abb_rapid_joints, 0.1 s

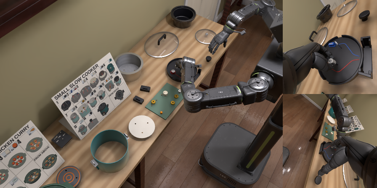R joints 91 52 -78 131 92 -63 11, 384 -61 201, 0 0 -100, 34 94 0, 81, tips 13 -10 103, 18 89 104, 3 90 105, -11 90 102, -24 88 86. L joints 79 47 -92 107 67 -47 22, 526 93 57, 1 -2 -100, -71 71 -2, 11, tips 12 -28 104, 20 -51 105, 6 -53 104, -9 -36 47, -18 -35 43. Torso joints 729. Base. Camera 28 1213 1399, 36 -48 -80, -81 -59 0
T_ROB_R: MoveAbsJ [90.6,51.7,-77.7,131.3,91.6,-62.9,11.3], vmax, fine, tool0;
T_ROB_R: g_MoveTo 80.6;
T_ROB_R: Set_thumb [12.6,-10.4,103.3];
T_ROB_R: Set_index [17.7,89.1,104.2];
T_ROB_R: Set_middle [3.3,89.6,105.2];
T_ROB_R: Set_ring [-10.5,90.1,102.1];
T_ROB_R: Set_little [-23.7,88.0,85.7];
T_ROB_L: MoveAbsJ [78.8,46.5,-91.5,107.0,66.5,-46.5,22.3], vmax, fine, tool0;
T_ROB_L: g_MoveTo 11.3;
T_ROB_L: Set_thumb [12.2,-27.8,103.8];
T_ROB_L: Set_index [19.7,-50.6,104.8];
T_ROB_L: Set_middle [5.7,-52.8,104.4];
T_ROB_L: Set_ring [-8.9,-35.9,46.7];
T_ROB_L: Set_little [-18.5,-35.0,42.6];
Set_torso [729.0];
Set_base [0.0,0.0,0.0];

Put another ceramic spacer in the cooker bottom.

T_ROB_R: MoveAbsJ [90.5,51.8,-77.7,131.3,91.6,-62.9,11.3], vmax, fine, tool0;
T_ROB_R: Set_thumb [12.5,-10.3,103.3];
T_ROB_R: Set_index [17.8,89.0,104.3];
T_ROB_R: Set_middle [3.3,89.5,105.3];
T_ROB_R: Set_ring [-10.6,89.9,102.2];
T_ROB_R: Set_little [-23.7,87.8,85.8];
T_ROB_L: MoveAbsJ [78.1,46.4,-91.8,106.7,65.7,-45.8,22.4], vmax, fine, tool0;
T_ROB_L: g_MoveTo 0.0;
T_ROB_L: Set_thumb [13.6,-37.3,100.8];
T_ROB_L: Set_index [18.8,-45.6,103.2];
T_ROB_L: Set_middle [5.5,-47.9,102.3];
T_ROB_L: Set_ring [-9.1,-36.1,46.4];
T_ROB_L: Set_little [-18.0,-34.6,43.4];
Set_base [0.1,0.0,0.0];
